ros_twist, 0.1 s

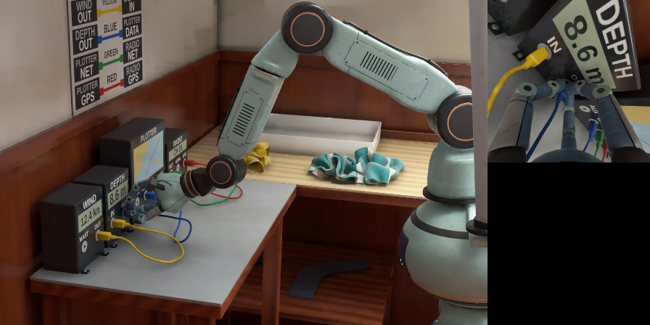R 673 124 883, 89 0 -45, 23 -87 44, 5, tips 0 -14 144, 3 1 140, -12 7 144. Base. Camera 15 1644 1487, 24 -93 -29, -97 -26 2

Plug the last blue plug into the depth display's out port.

twist: {linear: {x: -0.035, y: -0.003, z: 0.001}, angular: {x: 0.00, y: 0.00, z: 0.00}}
gripper: {position: 0.005}
thumb: {thumb_x: 0.000, thumb_y: 0.000, thumb_z: 0.000}
index: {index_x: 0.000, index_y: 0.000, index_z: 0.000}
middle: {middle_x: 0.000, middle_y: 0.000, middle_z: 0.000}
cmd_vel: {linear: {x: 0.000, y: 0.000}, angular: {z: 0.00}}
